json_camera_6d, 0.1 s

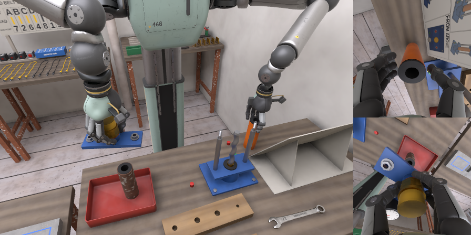R -188 46 583, -3 75 67, -69 47 -55, 37, tips 0 -30 145, 23 9 147, 0 25 146, -23 16 147. L 347 22 893, 3 78 63, -3 63 -78, 68, tips 0 44 145, 23 -42 147, 0 -42 146, -23 -42 147. Base. Camera 734, -3 -78 -62
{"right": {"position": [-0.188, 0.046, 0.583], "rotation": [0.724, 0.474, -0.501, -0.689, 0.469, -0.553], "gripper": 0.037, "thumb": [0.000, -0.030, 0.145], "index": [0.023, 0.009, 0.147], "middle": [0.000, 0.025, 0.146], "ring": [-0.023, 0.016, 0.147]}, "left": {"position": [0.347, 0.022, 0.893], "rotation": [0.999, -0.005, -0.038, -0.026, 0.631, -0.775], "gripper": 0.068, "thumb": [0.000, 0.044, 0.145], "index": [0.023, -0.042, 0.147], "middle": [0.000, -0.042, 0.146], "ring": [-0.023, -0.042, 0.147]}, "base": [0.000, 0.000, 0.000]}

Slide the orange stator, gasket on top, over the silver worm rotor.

{"right": {"position": [-0.188, 0.042, 0.580], "rotation": [0.724, 0.478, -0.497, -0.689, 0.471, -0.551], "gripper": 0.023, "thumb": [0.000, -0.009, 0.138], "index": [0.023, 0.000, 0.144], "middle": [0.000, 0.010, 0.140], "ring": [-0.023, 0.005, 0.142]}, "left": {"position": [0.347, 0.022, 0.893], "rotation": [0.999, -0.005, -0.038, -0.027, 0.630, -0.776], "gripper": 0.059, "thumb": [0.000, 0.039, 0.145], "index": [0.023, -0.037, 0.147], "middle": [0.000, -0.037, 0.146], "ring": [-0.023, -0.037, 0.147]}, "base": [0.000, 0.000, 0.000]}
